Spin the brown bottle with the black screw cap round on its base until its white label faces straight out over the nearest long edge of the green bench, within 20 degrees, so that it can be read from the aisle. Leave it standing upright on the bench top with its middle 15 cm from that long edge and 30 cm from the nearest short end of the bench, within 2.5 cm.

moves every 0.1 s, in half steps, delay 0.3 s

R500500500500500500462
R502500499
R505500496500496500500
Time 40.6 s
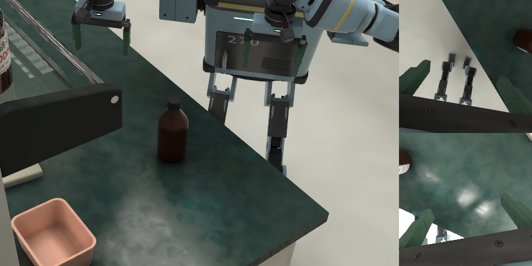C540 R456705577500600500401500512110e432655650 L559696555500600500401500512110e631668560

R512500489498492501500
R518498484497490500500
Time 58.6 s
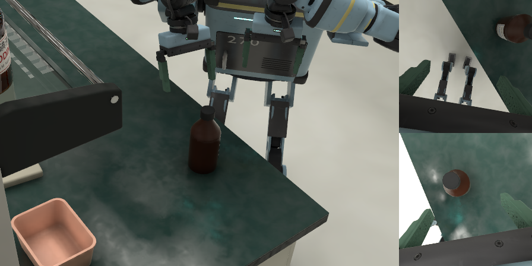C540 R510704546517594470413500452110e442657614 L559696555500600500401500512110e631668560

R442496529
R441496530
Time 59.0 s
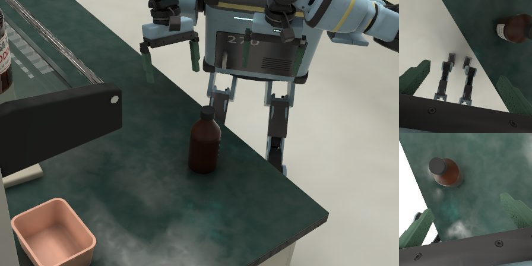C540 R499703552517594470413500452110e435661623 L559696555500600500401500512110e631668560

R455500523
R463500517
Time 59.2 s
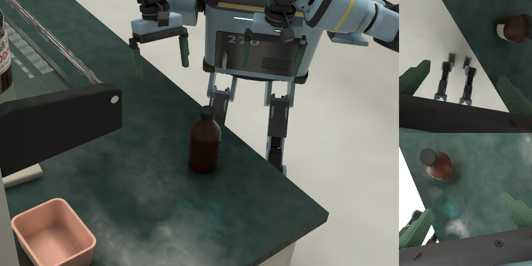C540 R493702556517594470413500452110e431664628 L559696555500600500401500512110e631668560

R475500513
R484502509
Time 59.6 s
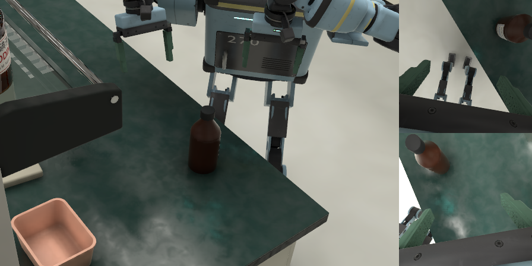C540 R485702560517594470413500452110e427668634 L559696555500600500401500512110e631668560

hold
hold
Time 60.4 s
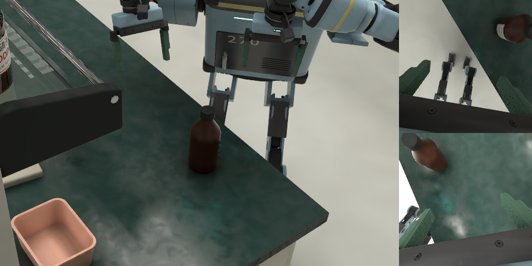C540 R484702560517594470412500452110e427669635 L559696555500600500401500512110e631668560

hold
hold
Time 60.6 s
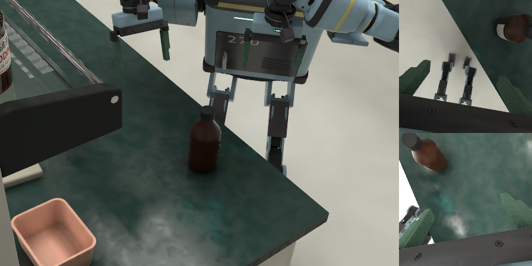C540 R484702560517594470412500452110e427669635 L559696555500600500401500512110e631668560

done
